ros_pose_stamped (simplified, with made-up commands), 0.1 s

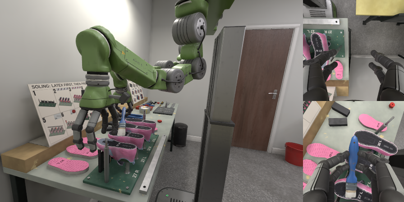R 397 173 1003, 13 -45 -88, -90 -42 8, 17, tips 18 -16 146, 18 17 146, -18 12 146, -18 -18 145. L 297 539 1035, 0 0 -100, 0 100 0, 84, tips 18 50 146, 18 -50 146, -18 -51 146, -18 50 146. Base. Camera 64 866 1219, 24 -95 -18, -97 -25 5
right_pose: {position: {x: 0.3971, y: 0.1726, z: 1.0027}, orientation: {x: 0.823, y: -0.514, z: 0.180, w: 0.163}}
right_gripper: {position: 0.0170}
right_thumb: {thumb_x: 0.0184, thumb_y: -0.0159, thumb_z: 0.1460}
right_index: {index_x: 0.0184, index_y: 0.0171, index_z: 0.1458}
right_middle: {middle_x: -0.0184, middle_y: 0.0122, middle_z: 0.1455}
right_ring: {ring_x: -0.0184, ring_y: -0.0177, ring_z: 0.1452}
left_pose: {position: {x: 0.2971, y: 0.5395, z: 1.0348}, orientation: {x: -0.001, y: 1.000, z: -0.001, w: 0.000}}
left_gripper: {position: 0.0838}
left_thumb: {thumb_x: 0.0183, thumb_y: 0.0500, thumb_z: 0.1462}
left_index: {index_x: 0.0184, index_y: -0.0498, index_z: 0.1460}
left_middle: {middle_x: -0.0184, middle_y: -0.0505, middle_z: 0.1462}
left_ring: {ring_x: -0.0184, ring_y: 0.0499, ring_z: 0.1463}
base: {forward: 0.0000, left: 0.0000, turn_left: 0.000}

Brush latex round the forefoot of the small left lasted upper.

right_pose: {position: {x: 0.4083, y: 0.1737, z: 1.0018}, orientation: {x: 0.822, y: -0.513, z: 0.182, w: 0.164}}
right_gripper: {position: 0.0020}
right_thumb: {thumb_x: 0.0186, thumb_y: 0.0117, thumb_z: 0.1313}
right_index: {index_x: 0.0194, index_y: -0.0216, index_z: 0.1227}
right_middle: {middle_x: -0.0184, middle_y: -0.0250, middle_z: 0.1216}
right_ring: {ring_x: -0.0184, ring_y: 0.0178, ring_z: 0.1257}
left_pose: {position: {x: 0.2976, y: 0.5397, z: 1.0347}, orientation: {x: -0.001, y: 1.000, z: -0.001, w: 0.000}}
left_thumb: {thumb_x: 0.0183, thumb_y: 0.0501, thumb_z: 0.1462}
left_index: {index_x: 0.0184, index_y: -0.0506, index_z: 0.1459}
left_middle: {middle_x: -0.0184, middle_y: -0.0504, middle_z: 0.1463}
left_ring: {ring_x: -0.0184, ring_y: 0.0506, ring_z: 0.1464}
base: {forward: -0.0001, left: -0.0002, turn_left: 0.000}
